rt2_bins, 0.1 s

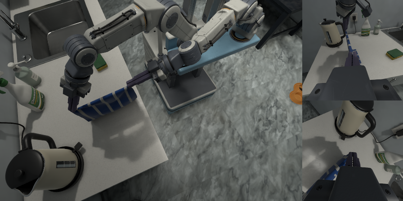R 454 -787 1122, 14 -56 -81, -70 -64 32, 2. L 445 -558 1118, -12 -92 -38, -99 12 2, 2. Camera 754 -575 1630, -38 11 -92, 39 92 -5

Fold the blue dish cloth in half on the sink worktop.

0 139 128 117 130 127 129 240 138 128 117 130 128 134 250
